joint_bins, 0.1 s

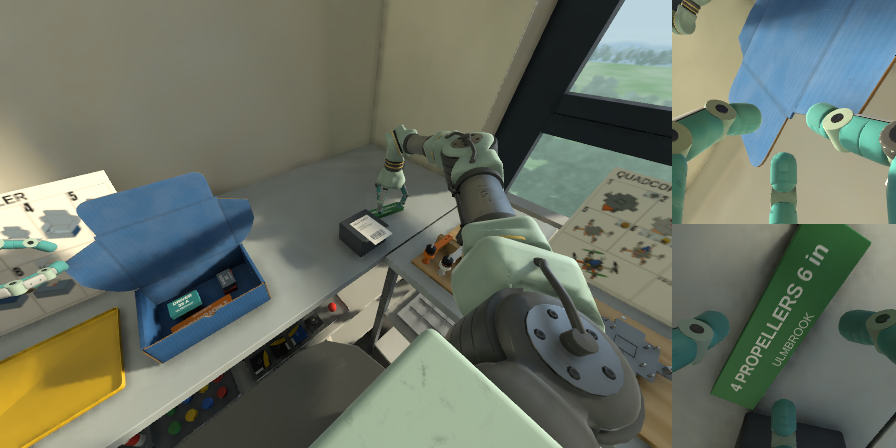R joints 97 59 -121 47 -95 88 -30, 510 -616 900, 0 0 -100, -98 20 0, 75, tips 0 -45 147, 40 23 147, -39 23 147. L joints 64 50 -53 78 -63 72 68, 604 194 1090, 24 -94 -25, 34 32 -88, 33, tips 0 24 146, 21 -12 146, -21 -12 147. Torso joints 371. Base. Head -38 42. Camera 92 -52 1412, 58 -45 -67, -61 -79 0

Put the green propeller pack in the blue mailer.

124 127 129 126 130 125 128 135 128 128 128 128 128 128 128 128 128 128 128 128 128 128 128 128 58 128 128 128 128 128 128 128 128 128 128 128 128 128 128 128
